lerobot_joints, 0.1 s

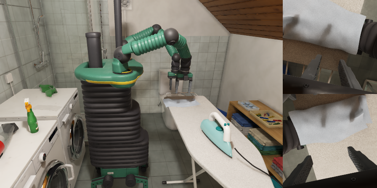R joints 22 64 56 96 -63 56 -33, 510 -65 1017, 0 0 -100, 100 2 0, 88. L joints 24 62 48 105 -65 46 -29, 479 97 980, 0 -1 -100, -100 -1 0, 43. Torso joints 820. Base. Camera 117 -1337 1524, 5 92 -38, 100 -6 0
{"right_j1.pos": 21.6, "right_j2.pos": 64.1, "right_j3.pos": 55.6, "right_j4.pos": 96.3, "right_j5.pos": -63.1, "right_j6.pos": 56.2, "right_j7.pos": -32.7, "right_grip.pos": 80, "left_j1.pos": 23.6, "left_j2.pos": 61.9, "left_j3.pos": 48.4, "left_j4.pos": 105.1, "left_j5.pos": -65.4, "left_j6.pos": 46.1, "left_j7.pos": -28.5, "left_grip.pos": 39, "t1.pos": 820.3, "forward.pos": 0.0, "left.pos": 0.0, "turn_left.pos": 0.0}

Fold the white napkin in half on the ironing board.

{"right_j1.pos": 21.6, "right_j2.pos": 64.2, "right_j3.pos": 55.6, "right_j4.pos": 96.3, "right_j5.pos": -63.2, "right_j6.pos": 56.1, "right_j7.pos": -32.7, "right_grip.pos": 80, "left_j1.pos": 19.1, "left_j2.pos": 64.3, "left_j3.pos": 44.9, "left_j4.pos": 107.1, "left_j5.pos": -70.3, "left_j6.pos": 42.1, "left_j7.pos": -20.8, "left_grip.pos": 3, "t1.pos": 820.9, "forward.pos": 0.0, "left.pos": 0.1, "turn_left.pos": 0.0}
